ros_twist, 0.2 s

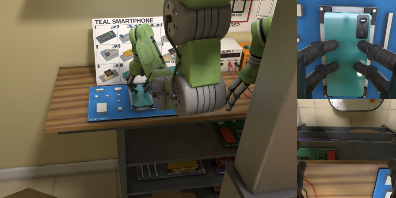R 238 -81 139, 0 0 -100, 0 100 0, 126, tips 18 -74 147, 18 74 147, -18 74 147, -18 -74 147. L 523 244 54, 17 0 -99, -3 -100 0, 25, tips 18 22 144, 18 -19 144, -18 -19 144, -18 19 144. Camera -478 405 691, 81 -16 -56, -18 -98 2

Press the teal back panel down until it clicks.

right_twist: {linear: {x: 0.000, y: 0.000, z: 0.000}, angular: {x: 0.00, y: 0.00, z: 0.00}}
right_gripper: {position: 0.126}
right_thumb: {thumb_x: 0.000, thumb_y: 0.000, thumb_z: 0.000}
right_index: {index_x: 0.000, index_y: 0.000, index_z: 0.000}
right_middle: {middle_x: 0.000, middle_y: 0.000, middle_z: 0.000}
right_ring: {ring_x: 0.000, ring_y: 0.000, ring_z: 0.000}
left_twist: {linear: {x: 0.000, y: 0.000, z: -0.014}, angular: {x: 0.00, y: 0.00, z: 0.00}}
left_gripper: {position: 0.030}
left_thumb: {thumb_x: 0.000, thumb_y: 0.004, thumb_z: -0.002}
left_index: {index_x: 0.000, index_y: 0.000, index_z: 0.000}
left_middle: {middle_x: 0.000, middle_y: 0.000, middle_z: 0.000}
left_ring: {ring_x: 0.000, ring_y: 0.000, ring_z: 0.000}
